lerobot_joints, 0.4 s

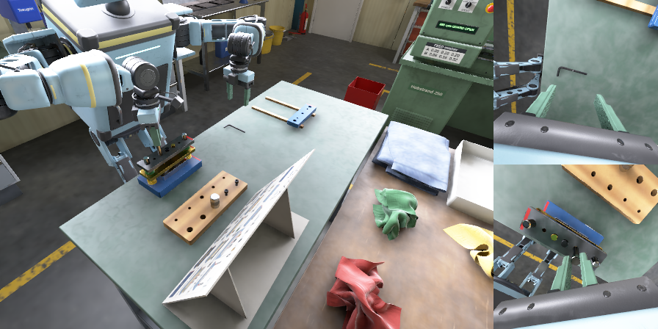R joints 127 40 -101 126 -80 82 35, 375 -141 169, 1 1 -100, 75 -66 0, 17. L joints 109 60 -84 129 93 -94 -18, 373 251 151, 0 0 -100, 100 5 0, 70. Torso joints 457. Base. Camera 975 -494 660, -44 60 -67, 78 62 4
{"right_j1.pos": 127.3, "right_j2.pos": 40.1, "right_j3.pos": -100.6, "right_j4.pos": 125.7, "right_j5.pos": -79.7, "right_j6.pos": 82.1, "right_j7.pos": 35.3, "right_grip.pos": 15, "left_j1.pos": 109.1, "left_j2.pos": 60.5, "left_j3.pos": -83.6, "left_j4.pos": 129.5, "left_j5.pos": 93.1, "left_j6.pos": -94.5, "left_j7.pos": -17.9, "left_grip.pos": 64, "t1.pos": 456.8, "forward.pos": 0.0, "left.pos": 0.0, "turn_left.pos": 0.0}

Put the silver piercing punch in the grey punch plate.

{"right_j1.pos": 127.5, "right_j2.pos": 39.9, "right_j3.pos": -102.3, "right_j4.pos": 125.9, "right_j5.pos": -80.5, "right_j6.pos": 80.7, "right_j7.pos": 35.6, "right_grip.pos": 0, "left_j1.pos": 109.3, "left_j2.pos": 60.5, "left_j3.pos": -83.5, "left_j4.pos": 129.5, "left_j5.pos": 93.2, "left_j6.pos": -94.6, "left_j7.pos": -17.9, "left_grip.pos": 64, "t1.pos": 456.2, "forward.pos": 0.0, "left.pos": 0.0, "turn_left.pos": 0.0}
